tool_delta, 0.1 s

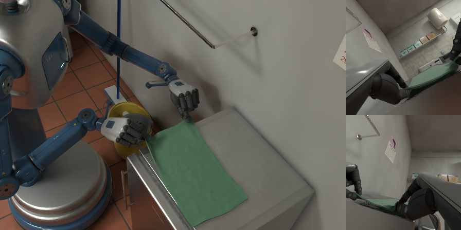R -55 1285 993, 87 46 -19, 32 -80 -50, 0, tips 21 54 177, 25 73 178, 9 64 89, -15 61 80, -31 59 72. L 123 1288 1111, 31 62 -72, -35 78 53, 0, tips 22 -53 178, 24 -73 178, 9 -64 89, -15 -61 79, -31 -59 72. Camera 2176, 3 75 66, 100 -4 0

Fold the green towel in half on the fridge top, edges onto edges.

R502497499501499500500t503529489i504471487m500500500r500500500l501499501 L501504499501501500500t503469488i506529487m500500500r500500500l501500500
